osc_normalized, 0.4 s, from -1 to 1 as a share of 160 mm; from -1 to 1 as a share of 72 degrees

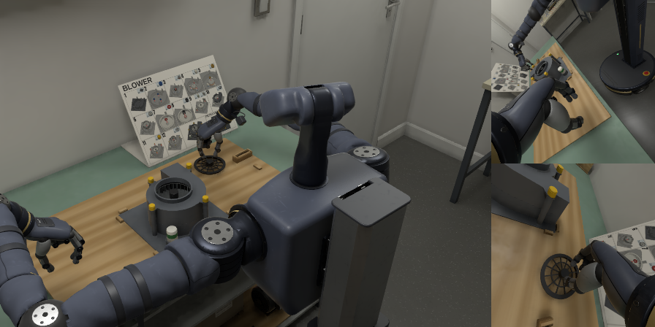R 692 -188 62, 0 0 -100, 36 93 0, 14, tips 15 26 125, 15 67 126, 6 43 74, -10 40 66, -22 39 59. L 371 444 186, 0 0 -100, 3 100 0, 40, tips 15 -19 124, 24 -74 125, 6 -75 125, -10 -41 66, -22 -39 60. Base. Camera -538 649 1050, 64 -52 -57, -62 -79 2

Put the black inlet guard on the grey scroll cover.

[-0.001, -0.004, -0.153, 0.000, 0.000, 0.000, 0.57, 0.000, -0.013, 0.000, 0.000, 0.015, 0.000, 0.000, 0.000, 0.000, 0.000, 0.000, 0.000, 0.000, 0.000, 0.000, 0.000, 0.000, 0.000, 0.000, 0.000, 0.000, 0.17, 0.000, 0.000, 0.000, 0.000, 0.000, 0.000, 0.000, 0.000, 0.000, 0.000, 0.000, 0.000, 0.000, 0.000, 0.000, 0.000, 0.000, 0.000]
